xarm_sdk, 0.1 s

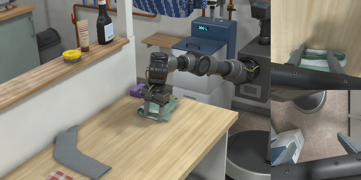R 312 50 207, 0 0 -100, 0 100 0, 110. L 209 885 19, 10 7 -99, 99 -5 10, 58. Camera -604 2133 879, 52 -73 -44, -82 -57 -4
right.set_servo_cartesian([311.9, 49.6, 207.1, 179.9, 0.0, -179.9])
right.set_gripper_position(850)
left.set_servo_cartesian([209.1, 885.0, 18.8, 174.5, -4.2, 87.5])
left.set_gripper_position(447)

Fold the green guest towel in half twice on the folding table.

right.set_servo_cartesian([312.5, 51.0, 206.8, 180.0, 0.0, -180.0])
left.set_servo_cartesian([212.5, 887.7, 13.4, 175.0, -3.9, 88.8])
left.set_gripper_position(471)
